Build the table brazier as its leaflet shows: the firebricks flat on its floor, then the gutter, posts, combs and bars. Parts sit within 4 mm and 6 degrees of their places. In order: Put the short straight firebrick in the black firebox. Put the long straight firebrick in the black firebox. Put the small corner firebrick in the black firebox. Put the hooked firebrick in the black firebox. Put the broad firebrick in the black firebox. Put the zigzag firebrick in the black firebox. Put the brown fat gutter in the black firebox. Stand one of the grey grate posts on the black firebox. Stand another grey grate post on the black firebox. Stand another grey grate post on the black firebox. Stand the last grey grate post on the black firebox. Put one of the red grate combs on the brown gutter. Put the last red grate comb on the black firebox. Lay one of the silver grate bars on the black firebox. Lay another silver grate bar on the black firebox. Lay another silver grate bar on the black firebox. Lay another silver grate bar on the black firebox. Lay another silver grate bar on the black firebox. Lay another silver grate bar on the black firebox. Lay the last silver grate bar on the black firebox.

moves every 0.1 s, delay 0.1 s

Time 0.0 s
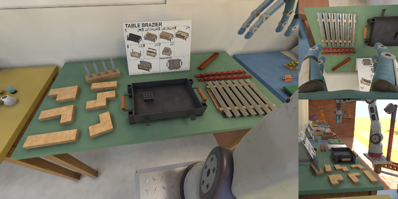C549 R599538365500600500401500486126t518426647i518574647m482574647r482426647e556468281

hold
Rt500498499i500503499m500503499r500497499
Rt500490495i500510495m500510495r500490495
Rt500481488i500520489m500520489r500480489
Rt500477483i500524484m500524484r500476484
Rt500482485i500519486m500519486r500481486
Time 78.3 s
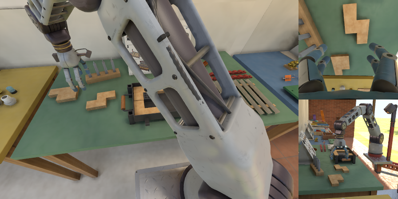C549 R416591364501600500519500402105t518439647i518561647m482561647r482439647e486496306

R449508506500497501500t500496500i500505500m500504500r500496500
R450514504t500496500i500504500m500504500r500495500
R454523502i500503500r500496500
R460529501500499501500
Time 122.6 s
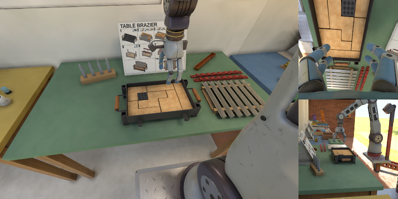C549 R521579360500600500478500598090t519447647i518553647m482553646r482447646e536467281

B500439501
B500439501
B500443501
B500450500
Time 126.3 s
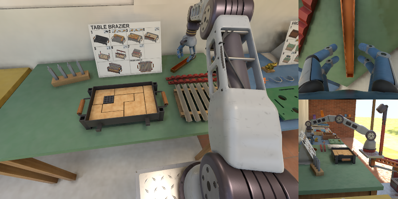C549 R562610446500600499429501571052t518465647i518534646m482534646r482466646e553527354

hold
hold
hold
R500500500
hold
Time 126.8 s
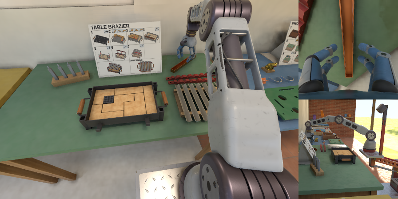C549 R562610447500600500429500570052t518465647i518534646m482534646r482466646e554529355

hold
R500504500
R501510500
R501517500
R501520500
R500518500
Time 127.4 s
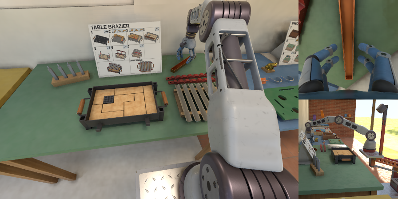C549 R563614447500600500429500570052t518465647i518534646m482534646r482466646e554530355

R500512499
R500506499
hold
hold
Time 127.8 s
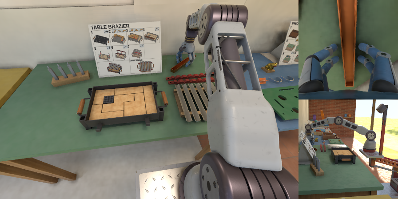C549 R563620447500600500429500570052t518465647i518534646m482534646r482466646e554532356

hold
Rt500503500i500497500m500497500r500503500
Rt500507500i500493500m500493500r500507500
Rt500510500i500490500m500490500r500510500
Rt500511500i500489500m500489500r500511500
Rt500505500i500496500m500496500r500504500
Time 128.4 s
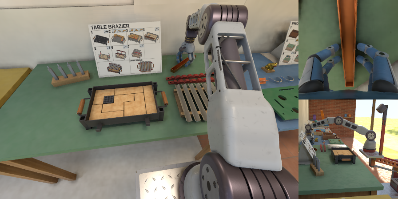C549 R563620447500600500429500570040t518472647i518528646m482528646r482472646e554532356

Rt500507498i500489497m500490497r500510497
Rt500517493i500475490m500475490r500524490
Rt500527487i500463481m500462481r500537481
Rt500527487i500462480m500462480r500537480
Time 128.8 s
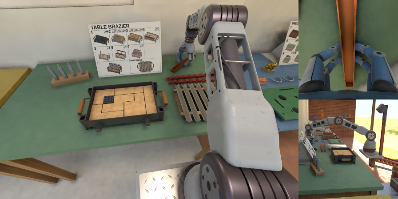C549 R563620447500600500429500570027t518478646i518522646m482522646r482478645e554532356

hold
Rr500536481
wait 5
R500499500
hold
hold
R500495500
R500491500
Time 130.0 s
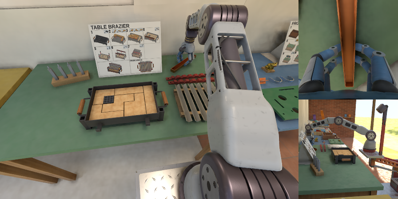C549 R563620447500600500429500570026t518479645i518521646m482522645r482479645e554532356

R500485499
R500480497
R498473490
R495470483500501500500
